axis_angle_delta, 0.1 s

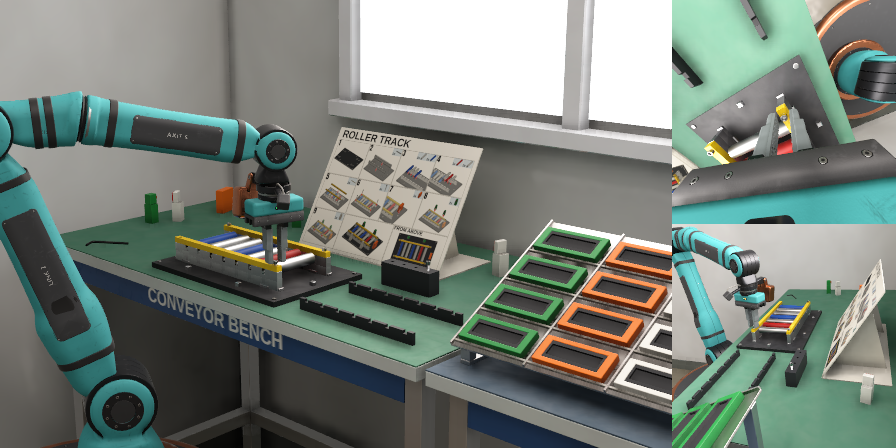R 381 -65 902, 0 0 -100, -100 -1 0, 17. Base. Camera -496 -1936 1508, 46 85 -25, 88 -48 -1

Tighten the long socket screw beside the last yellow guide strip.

position: 0.0 0.0 0.0; rotation: 0.00 0.00 1.00 34.5
base: 0.0 0.0 0.0
